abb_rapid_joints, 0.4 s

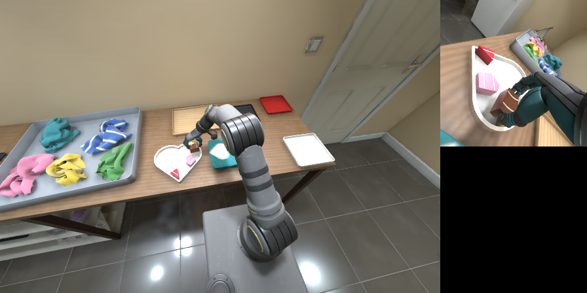R joints -18 38 -10 87 53 60 -110, 499 196 79, 1 2 -100, -2 100 2, 43, tips 12 11 104, 18 67 105, 4 67 105. Torso joints 561. Base. Head -10 52. Camera 14 146 677, 61 -11 -79, -17 -98 0
MoveAbsJ [-17.8,38.4,-9.6,87.4,52.8,59.9,-110.5], vmax, fine, tool0;
g_MoveTo 43.4;
Set_thumb [12.5,10.6,104.2];
Set_index [18.0,66.6,105.5];
Set_middle [3.6,66.6,105.4];
Set_torso [561.3];
Set_base [0.0,0.0,0.0];
Set_head [-10.1,51.9];

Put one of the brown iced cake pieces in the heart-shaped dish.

MoveAbsJ [-17.5,38.6,-9.4,87.8,53.2,59.5,-111.2], vmax, fine, tool0;
g_MoveTo 28.9;
Set_thumb [13.2,16.2,104.6];
Set_index [17.8,63.5,105.2];
Set_middle [3.6,64.9,105.2];
Set_base [0.0,-0.2,0.0];
